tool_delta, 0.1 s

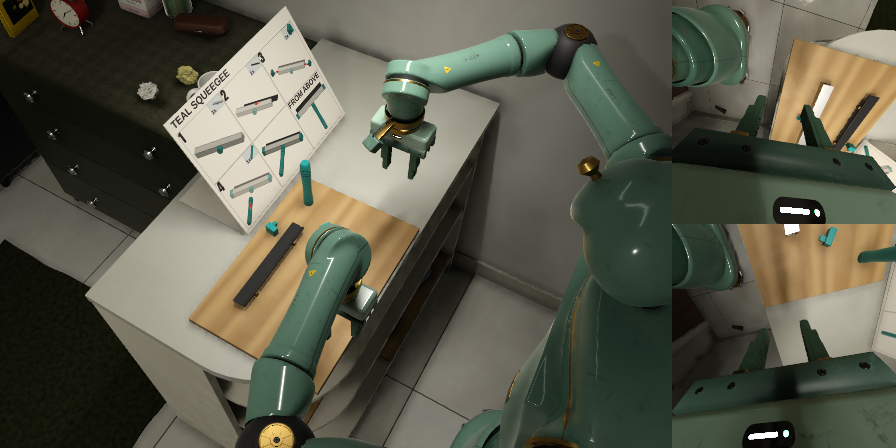R 101 898 763, 0 100 0, -86 0 50, 44. L -14 929 453, 0 100 0, -86 0 51, 50. Base. Camera 1090, -2 82 57, 100 2 0

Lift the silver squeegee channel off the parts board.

R500501500 L500501501 B521505500
